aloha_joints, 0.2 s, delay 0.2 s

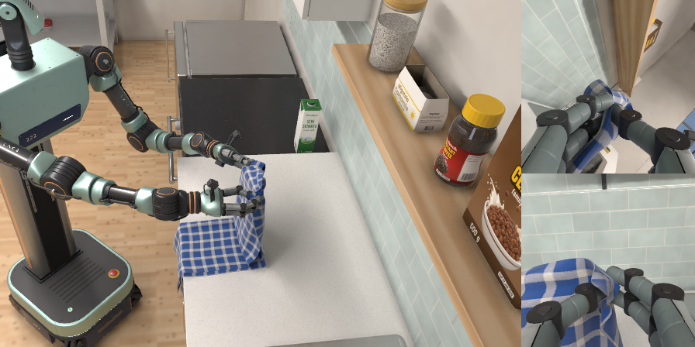R joints 68 -19 33 62 -31 24, 834 122 1194, 71 70 0, 70 -71 0, 0, tips 0 -8 146, 12 6 148, -12 5 147. L joints 20 12 99 65 -13 90, 716 250 1168, 92 -22 34, -40 -59 70, 0, tips 0 8 146, 12 -3 148, -12 -4 146. Torso joints 700. Camera 1348 -702 2194, -38 62 -68, 80 59 9
[0.352, 0.205, 1.720, 1.143, -0.234, 1.565, 0.00, 0.000, 0.008, 0.146, 0.012, -0.003, 0.148, -0.012, -0.004, 0.146, 1.178, -0.328, 0.582, 1.085, -0.541, 0.411, 0.00, 0.000, -0.008, 0.146, 0.012, 0.006, 0.148, -0.012, 0.005, 0.147, 0.700]

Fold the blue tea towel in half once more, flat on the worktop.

[0.359, 0.207, 1.728, 1.092, -0.241, 1.620, 0.00, 0.000, -0.011, 0.136, 0.012, 0.012, 0.140, -0.012, 0.008, 0.140, 1.185, -0.328, 0.588, 1.069, -0.545, 0.431, 0.00, 0.000, 0.011, 0.136, 0.012, -0.010, 0.140, -0.012, -0.010, 0.140, 0.700]
